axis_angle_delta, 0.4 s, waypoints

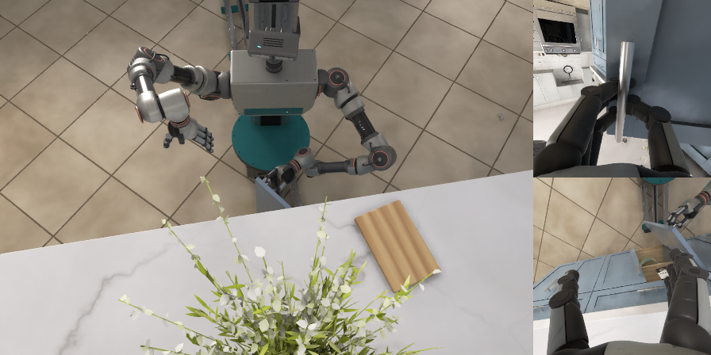R 470 -303 598, 0 0 -100, 0 100 0, 126, tips 0 -75 145, 23 74 147, 0 74 147, -23 74 147. L 464 -43 177, 63 -78 0, 78 63 0, 0, tips 0 0 141, 23 10 140, 0 -10 148, -23 9 140. Base. Camera 1136 -69 1790, -41 2 -91, 3 100 1

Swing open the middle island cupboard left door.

right position: 0.0 0.0 0.0
left position: -2.2 3.0 0.1; rotation: 0.00 0.02 -1.00 4.2; thumb: 0.0 -1.8 -1.1; index: 0.0 0.5 -0.3; middle: 0.0 2.3 -1.0; ring: 0.0 0.4 -0.2
base: 0.0 0.0 0.0
